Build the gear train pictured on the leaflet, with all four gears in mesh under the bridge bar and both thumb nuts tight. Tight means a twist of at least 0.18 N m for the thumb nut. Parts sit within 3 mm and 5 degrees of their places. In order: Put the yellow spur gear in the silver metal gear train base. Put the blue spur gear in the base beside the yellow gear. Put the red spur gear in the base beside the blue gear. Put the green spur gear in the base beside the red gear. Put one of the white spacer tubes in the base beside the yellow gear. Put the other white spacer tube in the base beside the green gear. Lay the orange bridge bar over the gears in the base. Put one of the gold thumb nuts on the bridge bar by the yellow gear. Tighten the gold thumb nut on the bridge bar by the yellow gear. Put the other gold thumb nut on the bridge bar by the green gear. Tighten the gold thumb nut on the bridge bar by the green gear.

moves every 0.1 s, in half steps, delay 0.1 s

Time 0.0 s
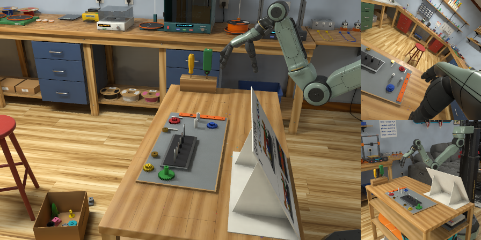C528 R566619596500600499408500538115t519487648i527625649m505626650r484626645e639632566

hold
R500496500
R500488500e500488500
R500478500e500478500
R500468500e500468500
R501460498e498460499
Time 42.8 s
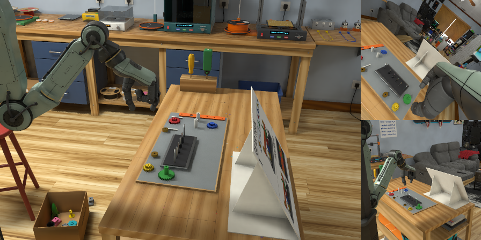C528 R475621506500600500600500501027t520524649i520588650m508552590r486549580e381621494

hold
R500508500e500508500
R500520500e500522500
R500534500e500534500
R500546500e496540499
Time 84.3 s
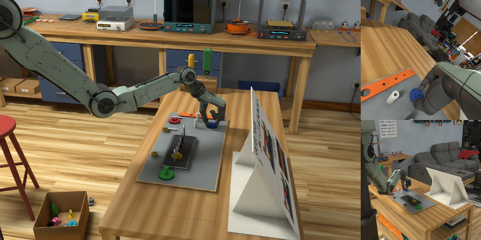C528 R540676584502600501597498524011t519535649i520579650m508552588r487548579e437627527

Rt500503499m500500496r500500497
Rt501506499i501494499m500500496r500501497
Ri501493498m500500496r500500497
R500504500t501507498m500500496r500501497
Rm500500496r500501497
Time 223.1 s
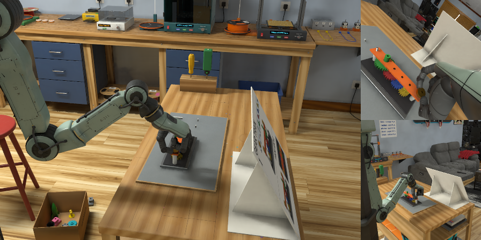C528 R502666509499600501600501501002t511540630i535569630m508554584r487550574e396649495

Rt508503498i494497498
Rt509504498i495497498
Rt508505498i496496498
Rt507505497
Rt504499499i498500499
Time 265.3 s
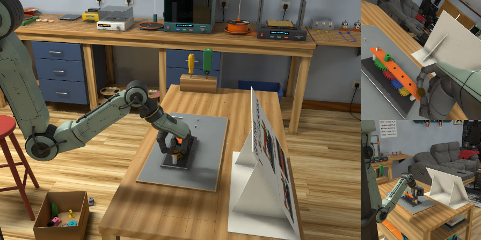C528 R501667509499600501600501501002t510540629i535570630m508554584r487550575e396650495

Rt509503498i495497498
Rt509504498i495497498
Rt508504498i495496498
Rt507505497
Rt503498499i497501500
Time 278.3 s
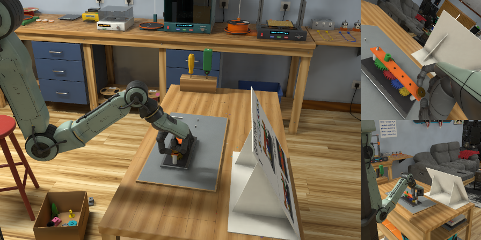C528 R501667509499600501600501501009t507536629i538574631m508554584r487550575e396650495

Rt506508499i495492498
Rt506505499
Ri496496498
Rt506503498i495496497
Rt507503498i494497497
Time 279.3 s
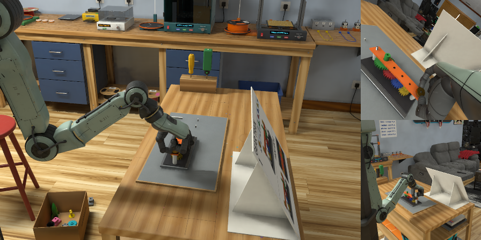C528 R501667508499600501600501501008t517537629i528574631m508554584r487550575e396650495

Rt503498499i498502499
Rt502497499i499505500
Rt501497499i500505500
Rt497498500i504503500
Rt491500500i509499500
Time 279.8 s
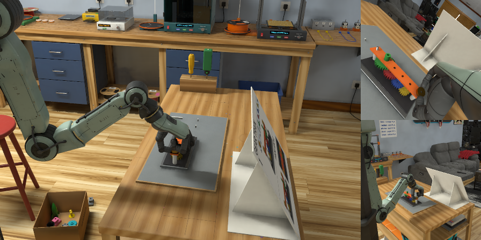C528 R501667509499600501600501501014t522533629i524578630m508554584r487550575e396650495

Rt487503500i513496500
Rt488505500i510494500
Rt495506500i505494500
Rt501507500i498493499
Rt505508499i495492498
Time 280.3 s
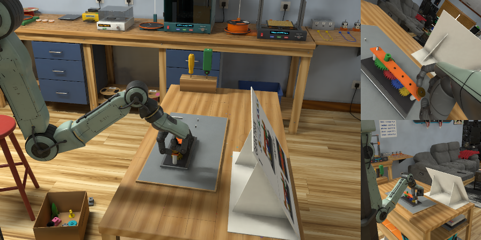C528 R501667509498600501600501501007t507537629i538573630m508554584r487550575e396650495

Rt506506499
Rt506504499
Rt506503498i496496497
Rt507503498i495496497
Rt508503498i494497497
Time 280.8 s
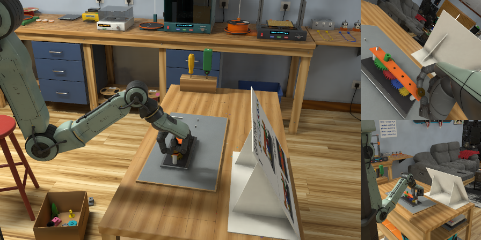C528 R502667509499600501600501501003t510540629i535570631m508554584r487550575e396650495

Rt509503498i494497498
Rt510504498i495496498
Rt509504497i495496497
Rt508505497
Rt504498500i497501500
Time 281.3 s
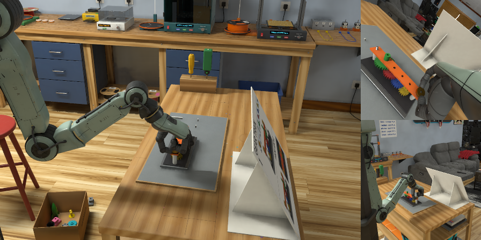C528 R501667508498600501600501501007t517537629i527573631m508554584r487550575e396650495

Rt503497499i499504500
Rt503496499i500505500
R501500502t500498500i503504500
Rt493500500i507501500
Rt488502500i512497500
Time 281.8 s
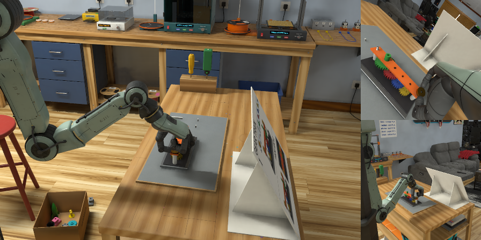C528 R501667509499600501600501501015t522532629i525579630m508554584r487550575e396650495

Rt487504500i512494500
Rt492505500i507494500
Rt498506500i500494499
Rt504508499i496492498
Rt506508498i495492497
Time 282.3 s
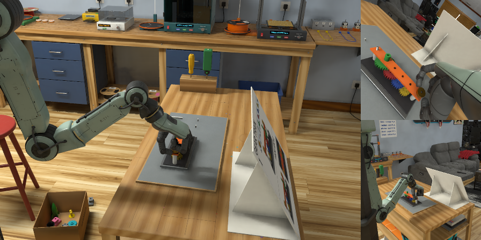C528 R502667509499600501600501501006t507538629i538572630m508554584r487550575e396650495

Rt506505499i496495499
Ri496496498
Rt507503498i496497498
Rt508503498i495497498
Rt509503498i494497498
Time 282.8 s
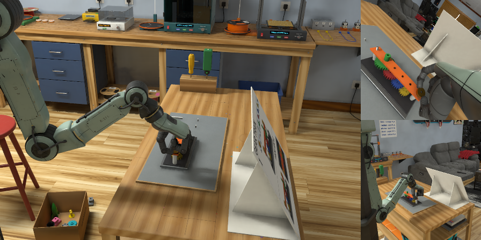C528 R502667509499600501600501501003t510540629i534570630m508554584r487550575e396650495

Rt510503498i494497498
Rt510504497i495497497
Rt510505497i496496497
hold
Rt504498499i498503500
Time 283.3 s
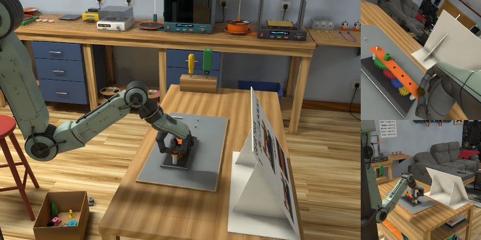C528 R501667508499600501600501501008t518537629i526574630m508554584r487550575e396650495

Rt503496499i499506500
Ri500505500
Rt497498500i505502500
Rt490501500i510498500
R500500500t487503500i513495500
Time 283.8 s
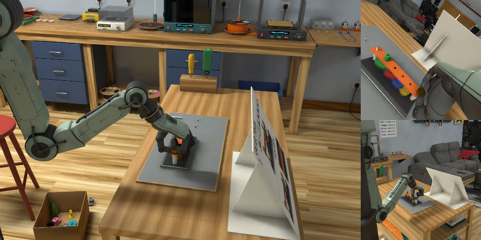C528 R501667509499600501600501501015t521533628i525579630m508554584r487550575e396650495

Rt489505500i509494500
Rt496506500i503494500
Rt502507500i498493499
Rt505508499i495492498
Rt506505499
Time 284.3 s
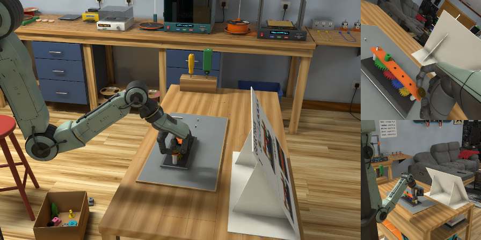C528 R502667509499600501600501501003t508539629i537570630m508554584r487550575e396650495

Ri496496498
Rt506503498i496497498
Rt507503498i495497498
Rt509503498i495498497
Rt510503498i495498497
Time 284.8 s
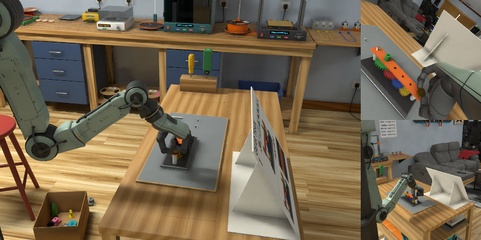C528 R502667509499600501600501501003t511540629i533570630m508554584r487550575e396650495

Rt510503498i495497498
Rt510504498i495496498
Rt509504498i496496498
Rt505498500i497502500
Rt504497499i499504500
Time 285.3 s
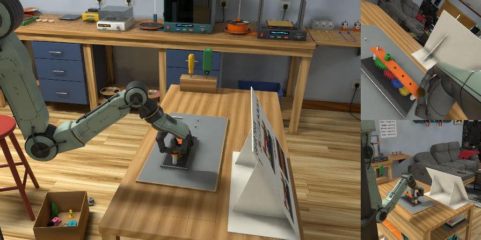C528 R501667509499600501600501501008t519537629i525574630m508554584r487550575e396650495

Rt503496499i500505500
Rt499498499i503503500
Rt492500500i508500500
Rt487502500i512497500
Rt487504500i511495500
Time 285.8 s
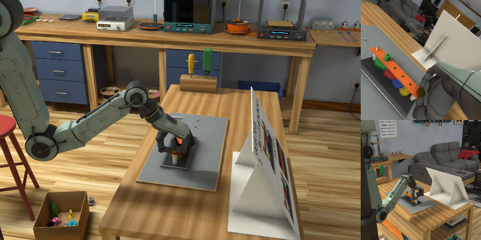C528 R502667509499600501600501501014t519533628i528579630m508554584r487550575e396650495

Rt493505500i506494500
Rt500507500i500493499
Rt505509499i496492498
Rt506508499i495493498
Rt506504499i496495498
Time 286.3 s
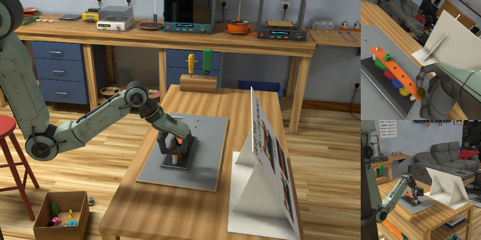C528 R502667509499600501600501501003t508540629i537570630m508554584r487550575e396650495

Ri496496498
Rt507503498i495496497
Rt508502498i494497497
Rt509502498i494497497
Rt510503498i494497498
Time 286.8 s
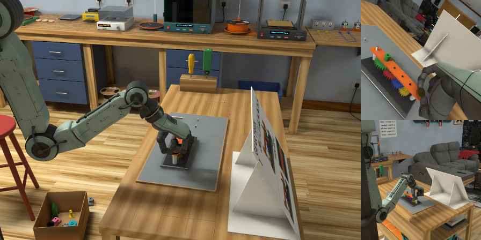C528 R502667509498600501600502501004t511540629i532571630m508554584r487550575e396650495

Rt511503498
Rt511503498i497497498
Ri498497498
Rt507501499i499499499
Rt506497500i499503500
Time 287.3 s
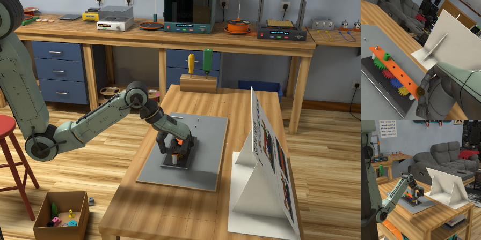C528 R502667508498600501600502501006t516538628i525573630m508554584r487550575e396650495

Rt506495500i500506500
hold
Rt502498500i500503501
hold
hold
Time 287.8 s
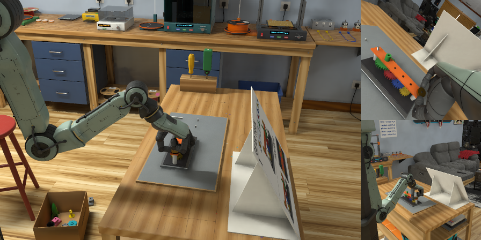C528 R501667509499600501600501501014t522533628i524579630m508554584r487550575e396650495

hold
Rt500499500i499501500m500499503r500499502
Ri499502500m500498505r500499505
Ri499502500r500499504
Rt500498500i499503500
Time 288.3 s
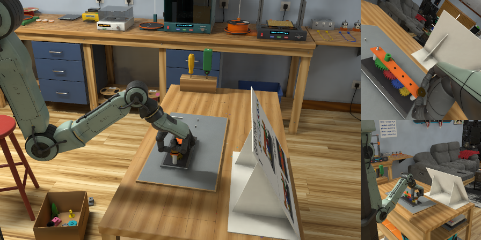C528 R501667509499600501600501501015t522532629i524580631m508553587r487549578e396650495

R500502500t500498500
Rt500498500
hold
hold
R500502500
hold
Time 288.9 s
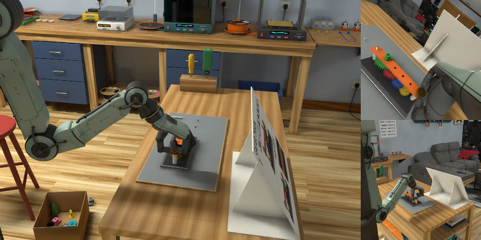C528 R502668509499600501600501501019t522529629i523583631m508552589r487548580e396650495

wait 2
R500502500
hold
R500502500
hold
R500502500
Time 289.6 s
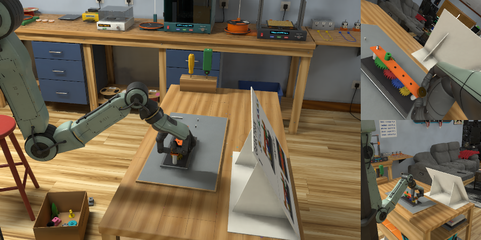C528 R502668509498600501600502501019t522529629i523583631m508552589r487548580e396650495

hold
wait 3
R498498499
R498496499
R499496502
R499496502
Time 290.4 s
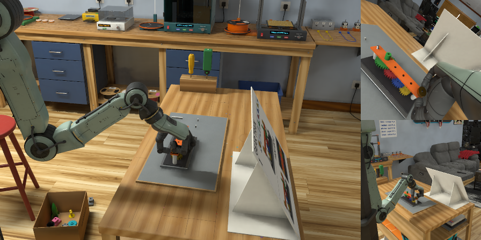C528 R501668509499600501600501501019t522529629i523583631m508552589r487548580e395650495

R500496500
hold
hold
hold
Rt500503500i500496500
Rt500505500i501495500
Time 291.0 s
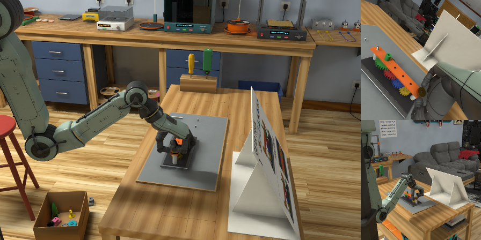C528 R501667509499600501600501501019t522529629i523583631m508552589r487548580e396650495

Ri501495500
Ri501495500
Rt500502500i500495500
Rt500497500i500495500
Rt500498500i500499500
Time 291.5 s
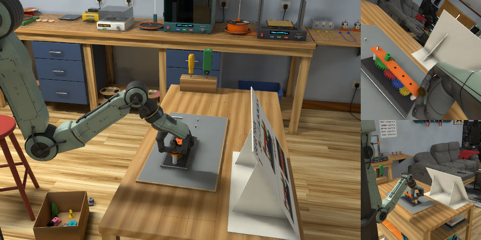C528 R501667509499600501600501501012t522533629i523575631m508552589r487548580e396650495

Rt500502499i500497498m500500499r500500499
Rt501506498i501495497m500500496r500500496
Rt501506498i501494497
Rm500500496r500500496
Rt500506498i501492497m500500496r500500497
Rm500500496r500500497
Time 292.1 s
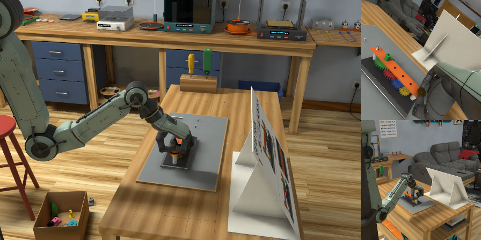C528 R501668509499600501600501501009t522535628i524575631m508552584r487548575e396650495

Rm500500496r500501497
hold
Rm500500496r500501497
hold
Rm500501497r500501497
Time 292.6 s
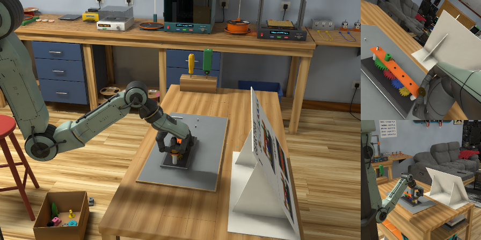C528 R501667509499600501600501501009t522535629i523575631m508553578r487550570e396650495

hold
hold
Rm500501499r500501499
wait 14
R500500500500506500500
R500500500500520500500
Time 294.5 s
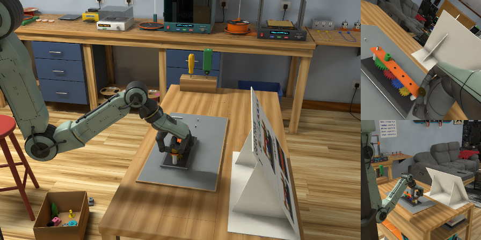C528 R501667509499600501600501501010t522535629i523575631m508554575r487551567e396650495

R499500502500528500500
R500500500499530502500
R500500500499530502500
R499500502498530499500
R502500501498530499500
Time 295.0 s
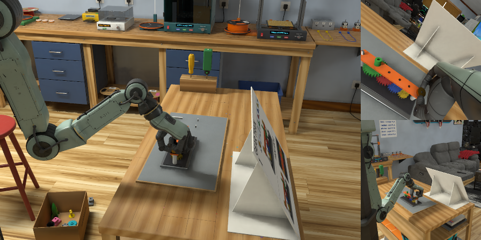C528 R501667509499600502597501476009t520535629i524574631m508554575r487551567e396650497

R502500501499530502500
R501500502499530502500t505506497i501494497
R501500502499530502500
R499500502498530499500
R501500502498530499500
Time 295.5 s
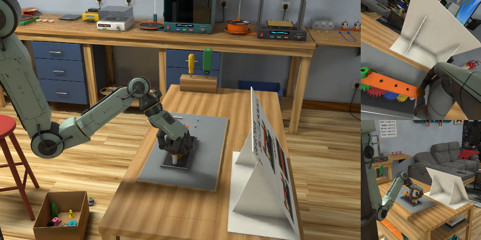C528 R501668508499600501586502450008t519536628i524573630m508554575r487551567e399649499

R503500503499526502500
R502500501499518502500
R502500501500512500500
R502500501500512500500
R502498501498512501500
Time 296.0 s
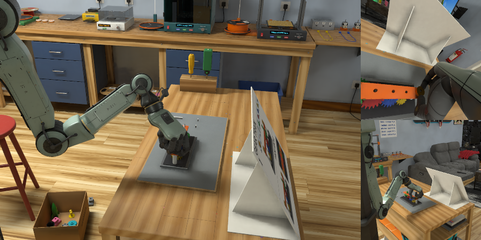C528 R500668508500600501575501433007t519537628i524573630m508554575r487551567e401648500

R501498502498510501500
R503500503500510500500
R501500502500510500500t506504498i501495499
R500498500499510502500
R502500501499508502500
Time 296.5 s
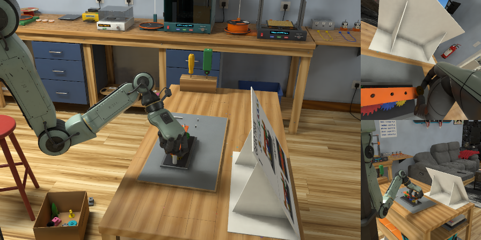C528 R500668507500600501568501426007t520537628i524573630m508554575r487551567e403648501

hold
Ri500497499
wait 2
R502500501t501502499i500499499
Rt500499500i500499500
Ri500501500
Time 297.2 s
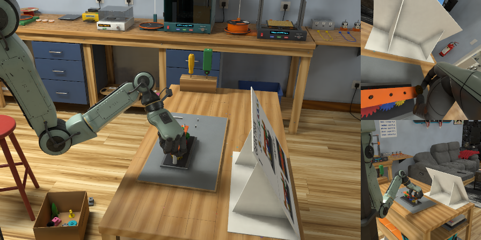C528 R499668507499600500565501424006t522537628i524572630m508554575r487551567e403648502

Rt500499500
Rt501499500i500501500
Rt501498500i500502500
Rt501494501i499506500m500500501r500500501
Rt501494500i499508500m500499506r500498506
Rt500497500m500499507
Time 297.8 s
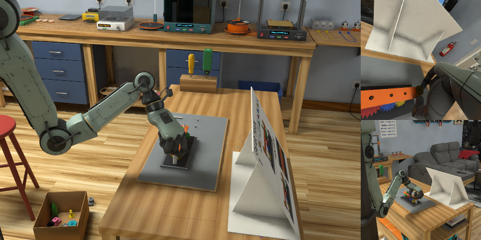C528 R500668507499600500565501424014t522532629i523577630m508554576r487551568e403648502

Rt500501500i500502500m500500507r500499507
Rt500503500m500500507r500499506
Rm500499506r500499505
Rm500499504r500499503
Rr500500502
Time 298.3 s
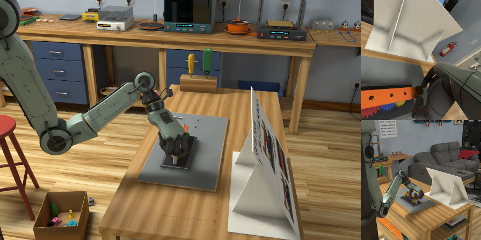C528 R500668507499600500565501424015t522532628i523580630m508553588r487548578e404648502

Rm500500501
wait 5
R500500500500490500500
R503500503500470500500
R505500504500456500500
R505500504502452499500
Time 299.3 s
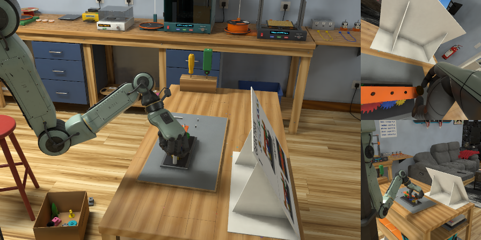C528 R500668508499600500573501431014t522533628i523580630m508552589r487549580e402648501

R504500501502454499500
R502500501501460498500
R501500502501464498500
R501502502502464501500
R501500502502464501500
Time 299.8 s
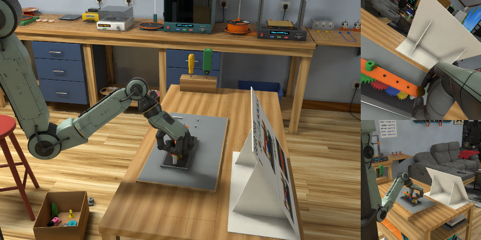C528 R501668508499600500594501467014t522533628i523580630m508552589r487549580e396650497

R501498502501466498500
R502500501501468498500
R502500501502470501500
R500500500502470501500
R500500500502470501500
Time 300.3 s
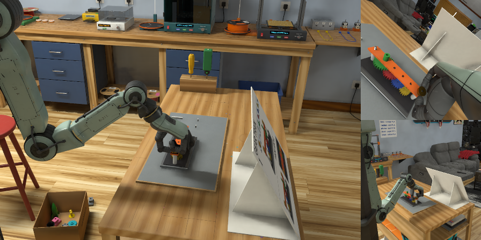C528 R501668509499600500600501496014t522533628i523580630m508552589r487549580e395650495

R500500500500472500500
R502500501500484500500
hold
R502500501
hold
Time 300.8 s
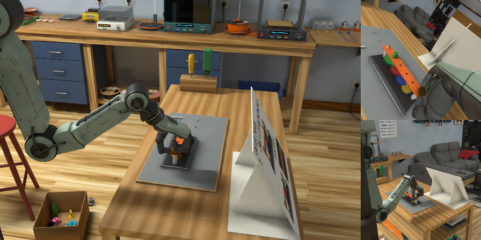C528 R501668509498600501598501518014t522533628i523580630m508552589r487549580e396650495

R501500498
R501500498
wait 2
Rt500502500i500498500
Rt500505500i500496500
Ri500496500
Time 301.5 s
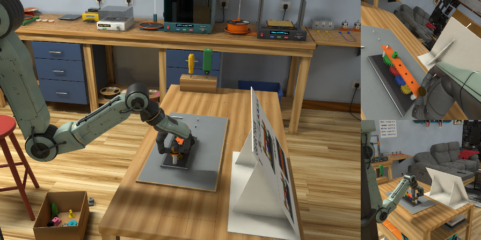C528 R501668509498600501598501518013t522534628i523579630m508552589r487549580e397650495

Rt500498500i501496500
Rt500499500i500499500
Rt500502498i500497498m500500498r500500498
Rt501506498i501495497m500500496r500500496
Rt501504499i501496498
Rt500504499m500500496r500500496
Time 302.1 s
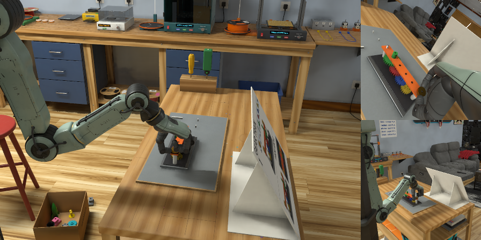C528 R501668509498600501598501518011t522535628i523577630m508552587r487549578e397650495

Ri501495498m500500496r500500497
Rt500505498i501494498m500500496r500500497
Rm500500496r500501497
Rt500506498i501493497m500500496r500501497
Rm500500496r500501497
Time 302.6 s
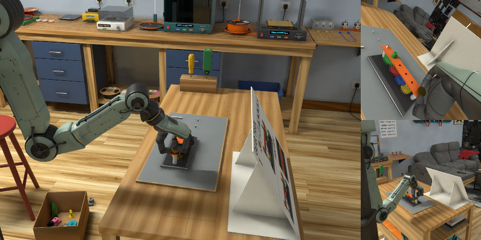C528 R501668509499600501598501517010t523535628i523577630m508553581r487549572e396650495

Rm500501497r500501497
Rm500501498
Rm500501499r500501498
Rr500501499
hold
hold
